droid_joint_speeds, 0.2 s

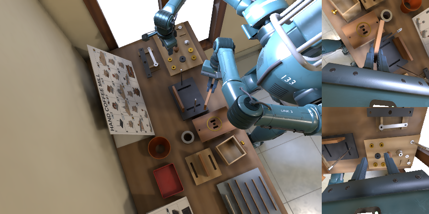R joints 79 70 -69 111 -90 102 -147, 410 -335 193, 0 0 -100, 14 -99 0, 44. L joints 111 -18 -101 97 -82 98 -22, 313 -81 184, 33 38 -87, 74 -67 -1, 9. Torso joints 382. Base. Camera 576 260 1241, -3 -31 -95, -93 37 -9

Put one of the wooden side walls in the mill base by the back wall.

[0.00, -0.01, 0.00, 0.00, 0.00, 0.00, 0.01, 0.60, -0.03, -0.28, 0.02, -0.27, -0.12, -0.04, -0.27, 1.00, 0.000, 0.000, 0.000, 0.00]
